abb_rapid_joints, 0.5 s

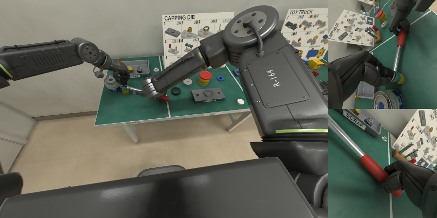R joints 107 10 -127 106 62 -71 126, 505 -27 14, 0 0 -100, 93 -36 0, 0, tips 13 34 103, 19 47 104, 5 46 104, -9 36 46, -18 35 43. L joints 105 42 -113 92 106 -44 -24, 577 140 101, 10 13 -99, -42 90 8, 16, tips 14 -20 105, 13 -59 105, 5 -38 53, -9 -35 47, -18 -35 43. Torso joints 583. Base. Camera 124 -8 490, 54 -7 -84, -13 -99 0
T_ROB_R: MoveAbsJ [106.6,9.7,-127.4,105.6,61.9,-71.0,126.4], vmax, fine, tool0;
T_ROB_R: g_MoveTo 0.4;
T_ROB_R: Set_thumb [12.8,33.7,102.9];
T_ROB_R: Set_index [19.3,47.1,103.8];
T_ROB_R: Set_middle [5.1,46.2,103.5];
T_ROB_R: Set_ring [-8.7,36.2,46.4];
T_ROB_R: Set_little [-18.2,34.9,42.9];
T_ROB_L: MoveAbsJ [104.7,42.1,-112.6,92.0,105.7,-44.0,-24.2], vmax, fine, tool0;
T_ROB_L: g_MoveTo 16.0;
T_ROB_L: Set_thumb [14.5,-19.6,104.6];
T_ROB_L: Set_index [13.1,-59.0,105.4];
T_ROB_L: Set_middle [5.2,-37.5,53.1];
T_ROB_L: Set_ring [-8.7,-35.2,47.5];
T_ROB_L: Set_little [-18.1,-34.8,43.0];
Set_torso [583.2];
Set_base [0.0,0.0,0.0];

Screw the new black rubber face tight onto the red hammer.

T_ROB_R: MoveAbsJ [106.5,9.8,-127.4,105.7,61.7,-71.0,126.7], vmax, fine, tool0;
T_ROB_R: g_MoveTo 0.0;
T_ROB_R: Set_thumb [13.7,45.1,98.9];
T_ROB_R: Set_index [18.3,41.1,101.8];
T_ROB_R: Set_middle [5.1,43.2,102.5];
T_ROB_R: Set_ring [-8.8,36.2,46.3];
T_ROB_R: Set_little [-17.7,34.6,43.2];
T_ROB_L: MoveAbsJ [95.5,32.0,-100.6,67.8,125.3,-74.9,-80.5], vmax, fine, tool0;
T_ROB_L: g_MoveTo 0.7;
T_ROB_L: Set_thumb [13.2,-33.0,101.0];
T_ROB_L: Set_index [14.8,-45.2,102.2];
T_ROB_L: Set_middle [5.2,-37.6,53.1];
T_ROB_L: Set_ring [-8.4,-35.0,47.7];
T_ROB_L: Set_little [-17.8,-34.9,42.7];
Set_torso [584.4];
